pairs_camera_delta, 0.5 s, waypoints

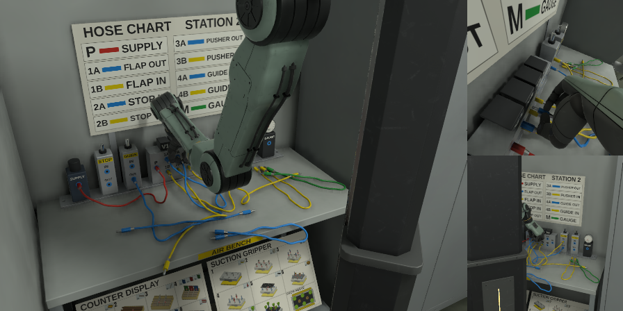R -177 28 1354, -36 76 55, 87 6 49, 0, tips 23 44 128, 24 68 131, 8 55 75, -14 52 67. Base. Camera 733, 0 -89 -46

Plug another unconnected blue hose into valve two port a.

position x=-2 y=-4 z=+5 rotation rx=+0.1 ry=+0.0 rz=+0.1 thumb thumb_x=+1 thumb_y=+11 thumb_z=-6 index index_x=+2 index_y=-12 index_z=-7 middle middle_x=+0 middle_y=+0 middle_z=+0 ring ring_x=+0 ring_y=+1 ring_z=-1 | base forward=+0 left=+0 turn_left=+0.0
